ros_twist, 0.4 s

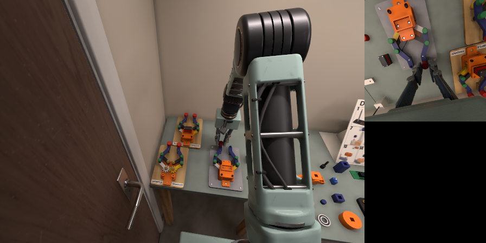R 520 35 872, 0 0 -100, 0 100 0, 21. Base. Camera -1 146 1536, 68 10 -73, 14 -99 0

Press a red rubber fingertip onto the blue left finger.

twist: {linear: {x: 0.000, y: -0.005, z: -0.009}, angular: {x: 0.00, y: 0.00, z: 0.00}}
gripper: {position: 0.013}
cmd_vel: {linear: {x: 0.000, y: 0.000}, angular: {z: 0.000}}
